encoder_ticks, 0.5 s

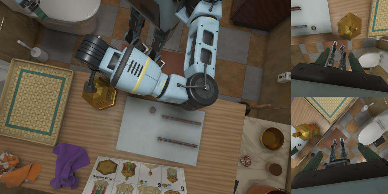R joints 117 26 -73 88 -71 115 -110, 414 -123 429, 0 0 -100, 0 -100 0, 110. L joints 109 39 -81 107 -76 103 -96, 399 165 313, 1 0 -100, 23 -97 0, 60. Torso joints 520. Base. Camera 431 386 1028, -9 -8 -99, -68 73 0
3380,2339,1214,3050,1244,3357,791,110,3291,2487,1124,3266,1184,3216,954,60,520,0,0,2048

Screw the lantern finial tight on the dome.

3380,2339,1214,3050,1244,3357,792,110,3290,2491,1126,3274,1189,3217,959,60,520,0,0,2048
